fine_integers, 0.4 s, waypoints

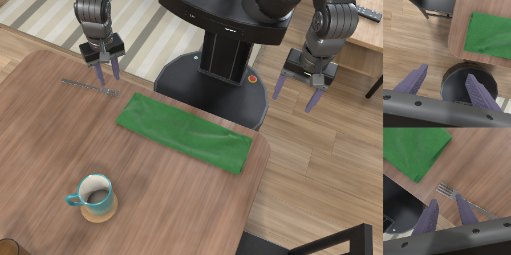R 509 -203 65, 0 0 -100, 80 -60 -1, 36. L 450 320 193, 0 0 -100, -3 -100 0, 77. Camera 1056 246 904, -50 -15 -85, -39 92 7
50939,-20297,6537,-28062,-14022,35,3600,44960,32035,19327,-31400,494,-14,7718

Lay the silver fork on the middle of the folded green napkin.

51842,-24633,6081,-24463,-19594,7,3600,44968,32028,19323,-31400,490,-14,7718
